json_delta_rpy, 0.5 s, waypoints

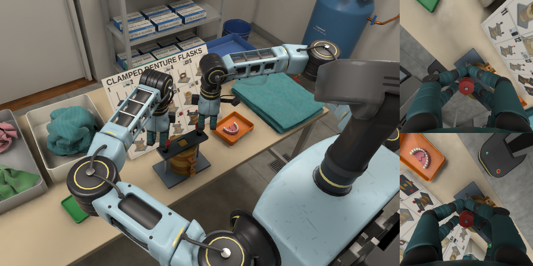R 475 -80 183, 0 0 -100, -76 65 0, 0, tips 19 -10 127, 19 4 125, -19 20 130, -19 -20 130. L 506 81 182, -1 0 -100, 74 -68 -1, 0, tips 19 10 127, 19 -5 126, -19 -20 131, -19 21 131. Base. Camera -21 401 900, 50 -46 -74, -62 -78 7

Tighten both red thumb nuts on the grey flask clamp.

{"right": {"position": {"x": -6.3, "y": 19.2, "z": -1.0}, "rotation": {"roll": 0.1, "pitch": 0.4, "yaw": -64.8}, "thumb": {"thumb_x": 0.0, "thumb_y": 0.6, "thumb_z": -0.2}, "index": {"index_x": 0.0, "index_y": -1.7, "index_z": -0.7}, "middle": {"middle_x": 0.0, "middle_y": -17.8, "middle_z": -7.0}, "ring": {"ring_x": 0.0, "ring_y": 18.3, "ring_z": -7.1}}, "left": {"position": {"x": 5.5, "y": -18.9, "z": 0.2}, "rotation": {"roll": -0.3, "pitch": -0.2, "yaw": -64.4}, "thumb": {"thumb_x": 0.0, "thumb_y": 0.0, "thumb_z": -0.5}, "index": {"index_x": 0.0, "index_y": 0.6, "index_z": 0.0}, "middle": {"middle_x": 0.0, "middle_y": 17.7, "middle_z": -7.3}, "ring": {"ring_x": 0.0, "ring_y": -17.7, "ring_z": -6.4}}, "base": {"forward": 0.1, "left": 0.1, "turn_left": 0.0}}
